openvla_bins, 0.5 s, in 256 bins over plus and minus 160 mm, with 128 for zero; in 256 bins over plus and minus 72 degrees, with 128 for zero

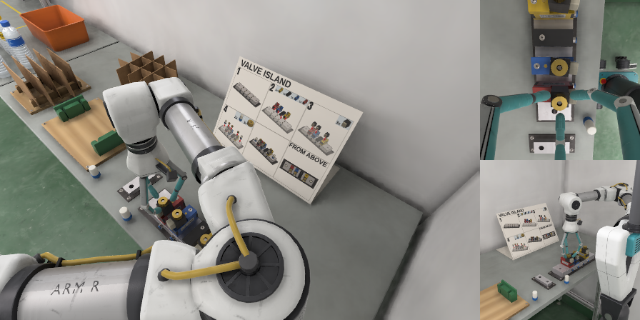R -197 103 685, -2 66 75, -95 23 -23, 36, tips 0 -24 199, 21 13 199, -21 13 200. Base. Camera 696, 2 -66 -75

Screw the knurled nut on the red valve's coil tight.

128 128 128 128 128 128 34 128 134 128 123 125 128 133 125 128 128 128 128
